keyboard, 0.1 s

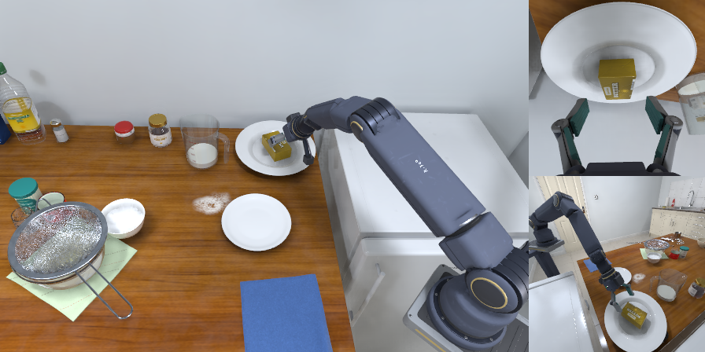R 109 777 880, -26 81 53, -90 0 -44, 84. Camera 884, 4 73 68, 100 -6 0

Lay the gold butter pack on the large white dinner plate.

> d4 r9 s6 z8
